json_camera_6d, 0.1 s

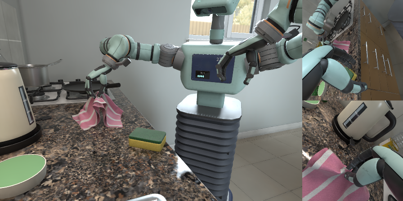R -196 -18 651, -3 96 27, -94 7 -33, 1, tips 13 35 102, 18 48 104, 3 49 104. L 228 -59 488, -9 97 24, 78 22 -58, 45, tips 13 -11 105, 18 -69 105, 3 -68 106. Camera 266, 2 -96 -28
{"right": {"position": [-0.196, -0.018, 0.651], "rotation": [0.336, 0.263, -0.904, -0.941, 0.065, -0.331], "gripper": 0.001, "thumb": [0.013, 0.035, 0.102], "index": [0.018, 0.048, 0.104], "middle": [0.003, 0.049, 0.104]}, "left": {"position": [0.228, -0.059, 0.488], "rotation": [0.615, -0.137, 0.776, 0.783, 0.221, -0.582], "gripper": 0.045, "thumb": [0.013, -0.011, 0.105], "index": [0.018, -0.069, 0.105], "middle": [0.003, -0.068, 0.106]}}

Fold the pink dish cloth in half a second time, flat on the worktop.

{"right": {"position": [-0.177, -0.048, 0.648], "rotation": [0.336, 0.266, -0.904, -0.941, 0.067, -0.331], "gripper": 0.000, "thumb": [0.014, 0.043, 0.099], "index": [0.017, 0.040, 0.101], "middle": [0.004, 0.046, 0.103]}, "left": {"position": [0.228, -0.059, 0.488], "rotation": [0.615, -0.137, 0.776, 0.783, 0.221, -0.582], "gripper": 0.045, "thumb": [0.013, -0.010, 0.105], "index": [0.018, -0.069, 0.105], "middle": [0.004, -0.068, 0.106]}}
